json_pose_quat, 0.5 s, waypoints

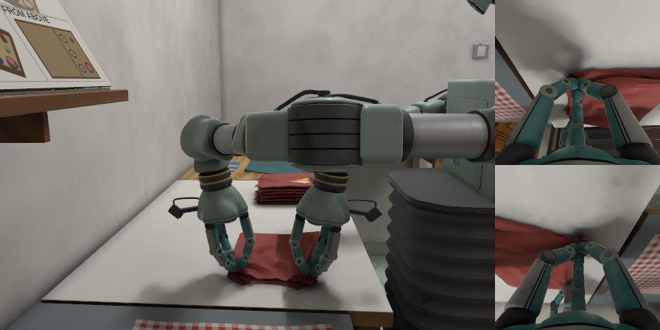R 404 133 34, 18 1 -98, 40 91 8, 0, tips 0 -5 148, 7 4 147, -8 7 148. L 552 123 32, -17 -1 -98, 48 -87 -8, 0, tips 0 6 147, 5 -3 147, -10 -6 148. Base. Camera 425 864 368, 13 -97 -20, -99 -12 -2
{"right": {"position": [0.404, 0.133, 0.034], "rotation": [0.086, 0.210, 0.974, 0.024], "gripper": 0.000, "thumb": [0.000, -0.005, 0.148], "index": [0.007, 0.004, 0.147], "middle": [-0.008, 0.007, 0.148]}, "left": {"position": [0.552, 0.123, 0.032], "rotation": [0.017, -0.964, -0.253, 0.086], "gripper": 0.000, "thumb": [0.000, 0.006, 0.147], "index": [0.005, -0.003, 0.147], "middle": [-0.010, -0.006, 0.148]}, "base": [0.000, 0.000, 0.000]}

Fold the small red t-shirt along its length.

{"right": {"position": [0.403, 0.134, 0.033], "rotation": [0.083, 0.209, 0.974, 0.021], "gripper": 0.014, "thumb": [0.000, -0.020, 0.147], "index": [0.016, 0.010, 0.146], "middle": [-0.016, 0.009, 0.146]}, "left": {"position": [0.553, 0.125, 0.030], "gripper": 0.014, "thumb": [0.000, 0.018, 0.147], "index": [0.017, -0.010, 0.146], "middle": [-0.017, -0.010, 0.146]}}
